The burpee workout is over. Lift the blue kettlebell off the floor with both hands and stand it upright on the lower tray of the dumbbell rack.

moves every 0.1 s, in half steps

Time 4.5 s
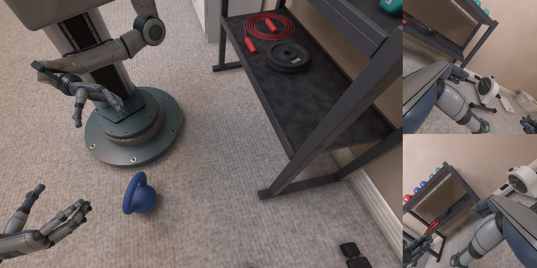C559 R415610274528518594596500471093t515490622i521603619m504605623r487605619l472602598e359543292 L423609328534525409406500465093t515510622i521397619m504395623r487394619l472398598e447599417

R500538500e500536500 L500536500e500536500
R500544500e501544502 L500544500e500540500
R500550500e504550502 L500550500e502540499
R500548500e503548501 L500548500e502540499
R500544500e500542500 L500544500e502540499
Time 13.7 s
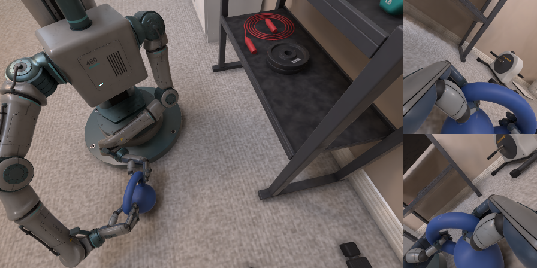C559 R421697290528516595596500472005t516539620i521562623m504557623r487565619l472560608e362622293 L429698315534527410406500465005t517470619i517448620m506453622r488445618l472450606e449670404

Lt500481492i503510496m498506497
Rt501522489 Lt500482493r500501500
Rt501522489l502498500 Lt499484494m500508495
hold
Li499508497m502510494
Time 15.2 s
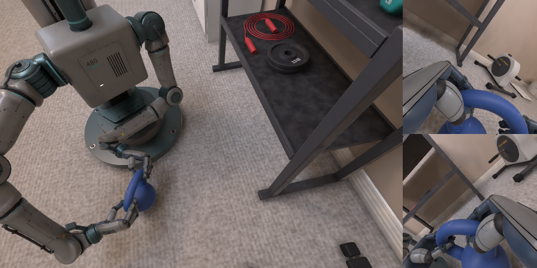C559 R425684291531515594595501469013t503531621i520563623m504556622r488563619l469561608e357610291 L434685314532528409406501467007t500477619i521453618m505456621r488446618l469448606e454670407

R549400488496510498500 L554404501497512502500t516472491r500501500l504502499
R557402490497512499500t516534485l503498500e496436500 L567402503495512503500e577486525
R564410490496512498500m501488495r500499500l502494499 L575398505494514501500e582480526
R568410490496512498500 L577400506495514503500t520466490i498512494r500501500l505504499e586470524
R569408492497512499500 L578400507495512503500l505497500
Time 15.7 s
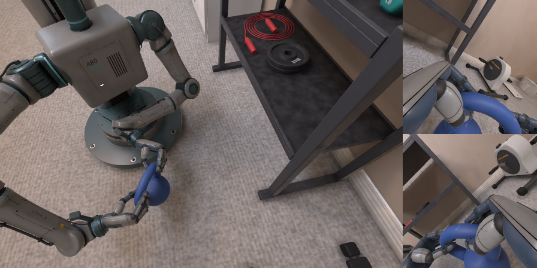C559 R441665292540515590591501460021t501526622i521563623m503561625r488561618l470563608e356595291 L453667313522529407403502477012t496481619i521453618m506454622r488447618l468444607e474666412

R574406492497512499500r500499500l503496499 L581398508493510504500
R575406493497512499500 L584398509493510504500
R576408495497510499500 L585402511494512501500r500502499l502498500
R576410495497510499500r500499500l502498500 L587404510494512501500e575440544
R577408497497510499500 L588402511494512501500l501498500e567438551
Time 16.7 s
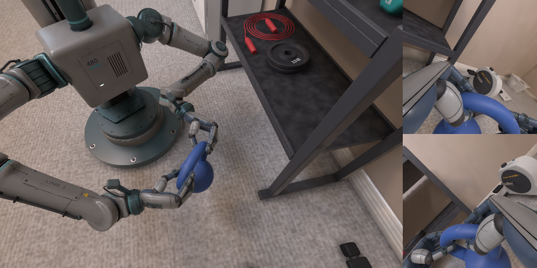C559 R483632296556516581582502443021t500526622i521563623m503562625r488560619l471565608e368578295 L499634315504529404400500495013t495480619i521453619m506453622r487447618l473438607e506638434

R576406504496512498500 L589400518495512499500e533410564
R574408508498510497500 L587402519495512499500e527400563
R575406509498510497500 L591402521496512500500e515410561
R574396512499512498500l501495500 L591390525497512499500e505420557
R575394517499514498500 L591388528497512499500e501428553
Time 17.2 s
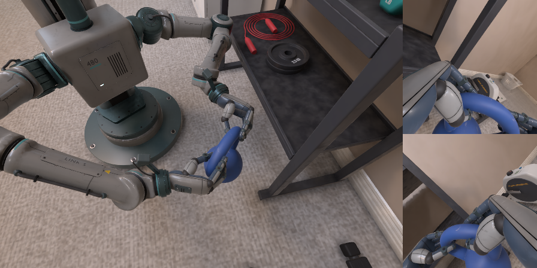C559 R505616300563517576577502436021t500526622i521563623m503562625r487560619l471566608e380572299 L522618318495528404400499505013t495480619i521453619m506453622r487447618l473437607e511618449

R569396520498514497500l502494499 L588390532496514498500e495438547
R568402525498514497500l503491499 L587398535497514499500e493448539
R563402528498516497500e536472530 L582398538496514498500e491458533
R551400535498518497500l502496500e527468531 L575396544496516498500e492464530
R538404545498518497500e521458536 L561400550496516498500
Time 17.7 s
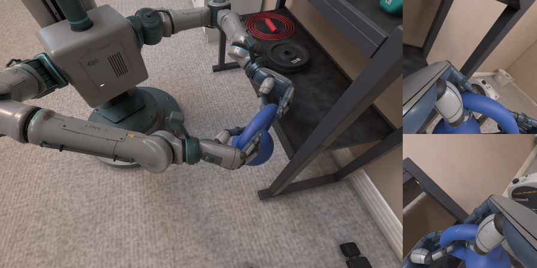C559 R524601309573517566567501426021t499526622i521562623m503562625r487560619l470566608e390567306 L543602325481528406402498519013t495480619i521453619m506452623r487446619l473437607e510607457

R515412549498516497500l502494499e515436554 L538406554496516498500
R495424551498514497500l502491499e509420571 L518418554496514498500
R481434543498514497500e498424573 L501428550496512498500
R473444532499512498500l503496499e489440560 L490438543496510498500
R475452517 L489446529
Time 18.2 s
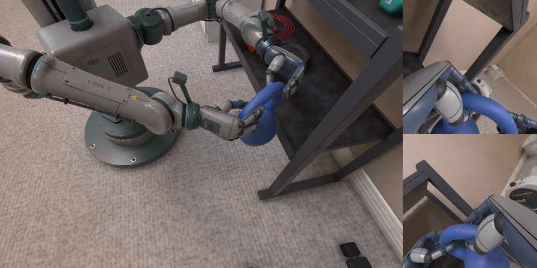C559 R524594321580518557558502419022t500525622i521562623m503562625r487560619l471564608e394551322 L545595334470527408405498530013t494480619i521452619m506452623r487446619l473437607e507603464

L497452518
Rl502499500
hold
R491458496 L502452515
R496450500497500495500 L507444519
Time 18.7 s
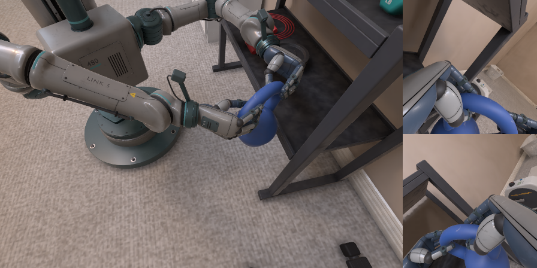C559 R524594321580518557558502418021t499526622i521562623m503562625r487560619l472566608e393549324 L545595334470527408405498530013t494480619i521453619m506452623r487446619l473437607e506603465

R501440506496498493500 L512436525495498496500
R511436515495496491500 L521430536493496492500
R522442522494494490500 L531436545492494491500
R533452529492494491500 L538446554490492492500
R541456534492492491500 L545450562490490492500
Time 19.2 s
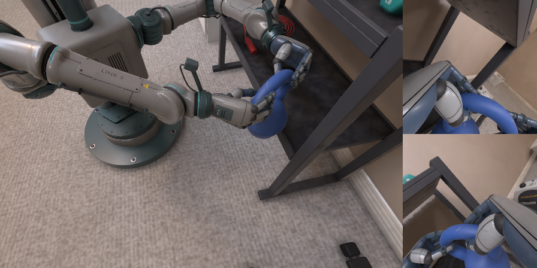C559 R533590328578518560562496421021t500526622i521562623m503562625r487560619l472566608e399551327 L553591342476524406403503526013t494480619i521452619m506452623r487446619l473437607e504601469

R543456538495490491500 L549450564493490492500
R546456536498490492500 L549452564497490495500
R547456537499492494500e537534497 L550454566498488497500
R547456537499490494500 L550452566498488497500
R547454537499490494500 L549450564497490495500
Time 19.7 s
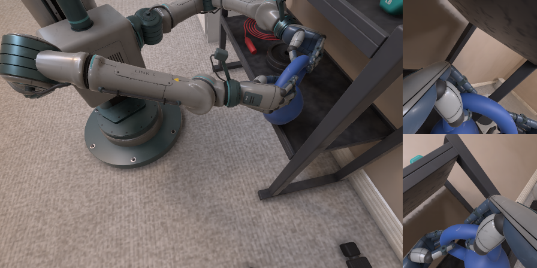C559 R548590340572517568569495428022t500526622i521562623m503562625r487560619l472565608e411562327 L567591356485524404401504517013t494480619i521452619m506452623r487446619l473437607e500599474

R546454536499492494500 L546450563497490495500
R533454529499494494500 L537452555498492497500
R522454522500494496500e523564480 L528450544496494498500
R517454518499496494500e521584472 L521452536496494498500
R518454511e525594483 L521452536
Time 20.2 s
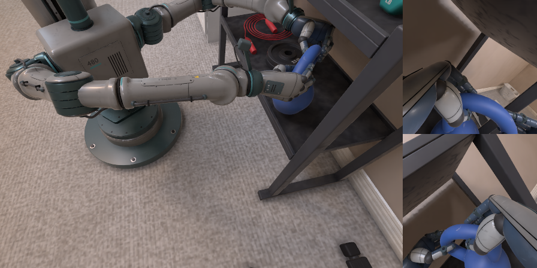C559 R559589349568517571573494432022t500526622i521562623m503562625r487560619l472565608e421581325 L577590366490523403401504511013t493480619i521452619m506452623r487446619l473437607e498599477

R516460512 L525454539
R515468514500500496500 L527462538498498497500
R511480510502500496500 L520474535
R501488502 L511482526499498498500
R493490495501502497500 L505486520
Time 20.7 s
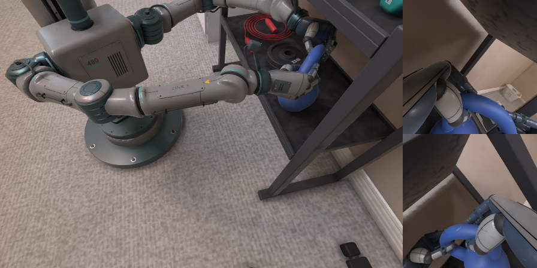C559 R565594354567517572574495432022t500526622i521562623m503563625r487561619l472565608e428594330 L582595370491524403401504510013t493480619i521452619m506452623r487446619l473437607e498599477

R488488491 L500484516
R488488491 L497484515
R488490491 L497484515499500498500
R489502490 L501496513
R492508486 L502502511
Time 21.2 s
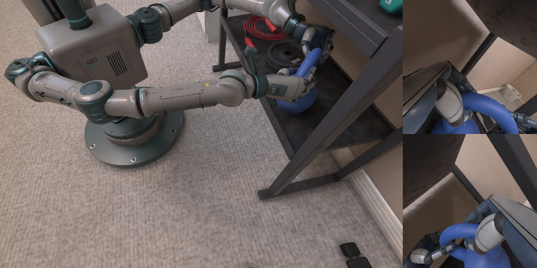C559 R564597355568515572573493432022t503527622i522563623m504563625r487560619l474566608e428595330 L582598371491523403401505510013t496479619i521451619m506452623r487446619l473437607e497599477

R494506485501500502500
Rt513537484i498481494m501484493l499497500 L502498508t519468491i498515493m499511495l500499500
Rt514538484i498482495m501485493
Lt517469491i498516492
R499490498500500500500l499495500 L500490500500500500500
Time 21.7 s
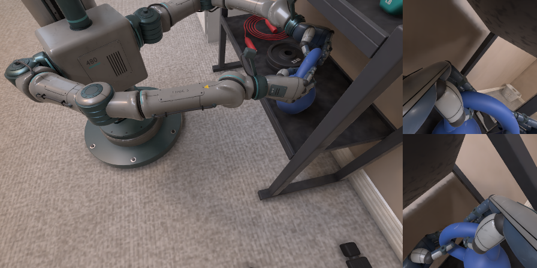C559 R564597355568515572574492433021t505527623i523565623m504563625r488560619l473566608e428597330 L582599371491523403401505510013t498479619i521451619m505452624r487446619l472436607e497600477

Lt516469491
Rl500494499 L498488501
Rl501492499 Lt515469492
hold
Rt513537483l500497500
R497488499500500500500 L498486501t514470492m501511494
Rr500499500l501496500
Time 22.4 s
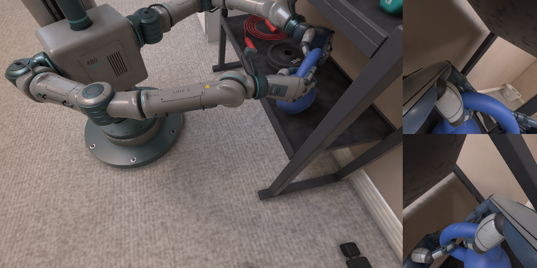C559 R565597355568516572574491433021t505527623i523564623m504562625r488559618l473565608e428597331 L582599371491523403401505511012t496478619i521451619m504452623r487446619l472436607e497600477

Rl501493499
L497488502m503512493
hold
R496496498t507520494i498491498m500493497l500498500 L497498499t508484498i499508497m502506497r500501500
Rt500501500i500501500m500501500r500501500l501499500 Lt500501500i500499500m499500500r500499500
R496496498t500498500i500502500m500502500r500502500l500503500 Lt500502500i500498501m499497500r500498500l500498500
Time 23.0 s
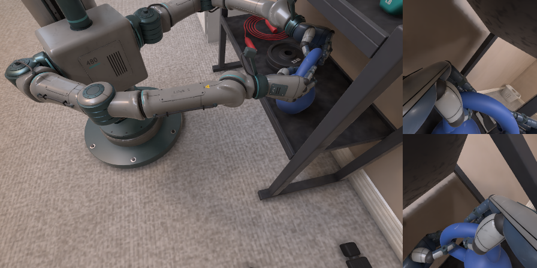C559 R565597356568516572574491433023t505526623i522565623m503563625r487559619l473564608e428598331 L582598372491522403401505510013t494479618i520451619m503452624r487446619l472436607e497600477

Rt500496500i501505501m501504500r500504500l500504500 L497498499t501504500i501497501m499496500r500496500l500495500
Rt503493499i500509500m501510498r500510500l500512499 Lt508508501i500486503m499486499r499487500l500491500
Rt508484498i499520499m501519498r499525500l500517498 Lt512517502i500472503m498466498r498475501l498480498
Rt510473498i499527498m500530497r500529501l499524495 Lt515525502i500465502m500457500r498471501l500478496
Rt507470499i499528496m500528500r500536500l499527490 Lt512523502i500461497m500462500r500469502l499475493
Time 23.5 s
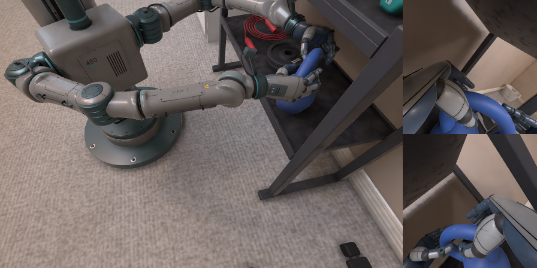C559 R564597355568516572574492433060t511509622i522584623m504584624r487582620l473582606e428597330 L582598371491523403401505511058t505496620i521425624m500421623r485423620l471418606e497600477

Rt503480500i499519496m500522499r501524500l499520492 Lm503475499r502475500l501483494
Rt501491500 Lt504506501i500483496m503487499l500488494
Rm500505499r500503499l499503498 Lt502501500
Rt501500500 Lt502500500r501496499
Lt502500500r500497499
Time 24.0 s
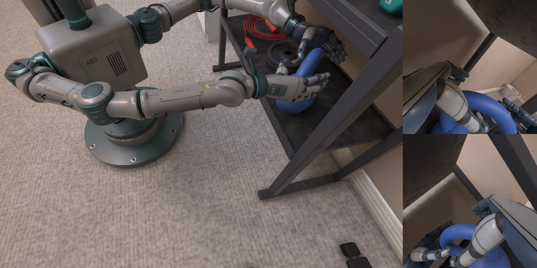C559 R564597355568516572574492433093t515489622i521603619m504605623r487606620l472602598e428597331 L582598371491523403401505510093t513510622i521397619m504396623r487398620l471399599e497600477

Rl500499501 Lr500497500
R495502491501500502500l500500501 L501502509r500498500
R486510471503502505500 L501504522501498502500r500499500
R476510454 L500502532
R468502454 L497500539
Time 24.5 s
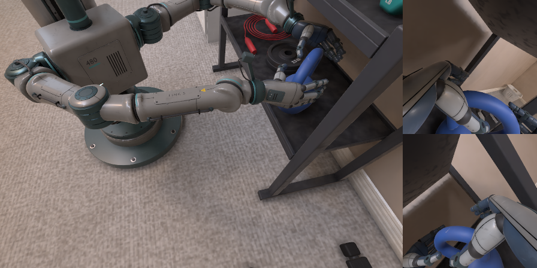C559 R561598350568516572573494432093t515489622i521603619m504605623r487606619l472601599e425596325 L582599376492523403401504509093t514510622i521396619m504395623r487394620l471399599e495600479

R462498455e465472451 L491498547
R455496450e455462450 L484496551
R443498445e447448450 L472496551
R432498440e437450447 L459498552e452516537
R424496440 L443498545e444518542
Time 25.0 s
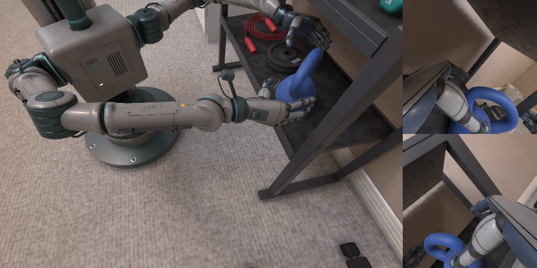C559 R548598334568516571573494432093t515489622i521603619m504605623r487606619l472601599e412585312 L575598390492523403401504509093t515510622i521396619m504395623r487394620l471399599e485601488

R418500446 L430500534
R416500452 L419500524502502499500
R420498461 L413500514
R430500471 L417502504
R440502480 L427502498
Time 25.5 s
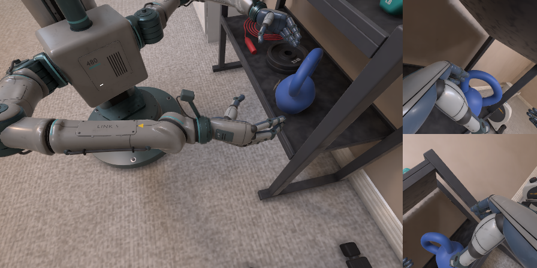C559 R527598321568516571573495432093t515489622i521603619m504605623r487606619l472601599e391580300 L554599395492523403401505509093t515510622i521396619m504395623r487394620l471399599e467602498

R453502488 L440504496e456488512
R464500491 L450504494
R476500495 L465502495
R490502499
hold
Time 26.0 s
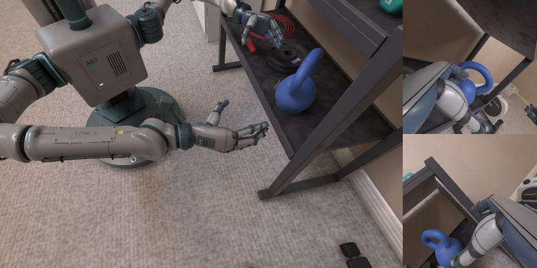C559 R518598318568516572573495432093t515489622i521603619m504605623r487606619l472601599e383580297 L543599394492524403401505510093t515510622i521396619m504395623r487394620l471399599e458600500

hold
hold
hold
hold
hold
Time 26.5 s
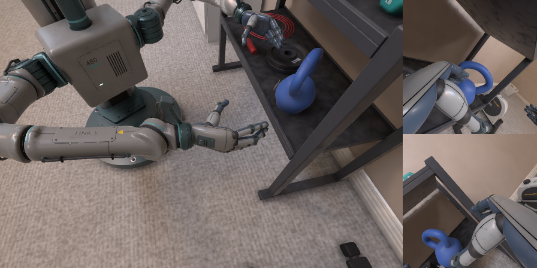C559 R519598318568516572573494432093t515489622i521603619m504605623r487606619l472601599e383580297 L543599394491524403401505510093t515510622i521396619m504395623r487394620l471399599e458600500

hold
hold
hold
hold
hold
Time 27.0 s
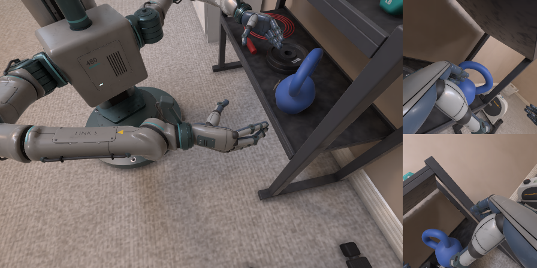C559 R519598318568516572573495432093t515489622i521603619m504605623r487606619l472601599e383580297 L543599394491523403401505510093t515510622i521396619m504395623r487394620l471399599e458600500

done
